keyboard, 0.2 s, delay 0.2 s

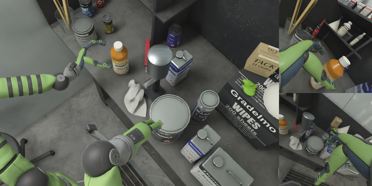R -7 758 155, 0 100 0, 77 0 64, 118, tips 15 -28 141, 23 110 144, 6 110 144. L -153 1006 616, 91 31 27, 28 0 -96, 112, tips 15 22 142, 23 -104 144, 6 -105 144. Camera 1182, 0 92 39, 100 0 0

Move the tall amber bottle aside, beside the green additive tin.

L> d20 f7 w7 x1
